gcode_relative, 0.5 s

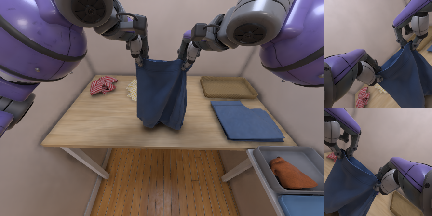R 528 -68 1154, 27 18 -95, 93 21 30, 1, tips 16 39 123, 24 55 125, 6 55 124, -10 43 56. L 524 67 1168, 27 1 -96, -92 29 -25, 0, tips 16 -40 124, 25 -53 126, 8 -52 124, -10 -43 56. Base. Head 0 46. Camera 165 1 1327, 69 0 -72, 0 -100 0

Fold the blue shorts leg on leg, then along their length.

T1 G91 G1 X0.0 Y0.0 Z0.0 A0.0 B0.0 C0.0 S0.0
M100 (base) -95.9 -24.9 0.1
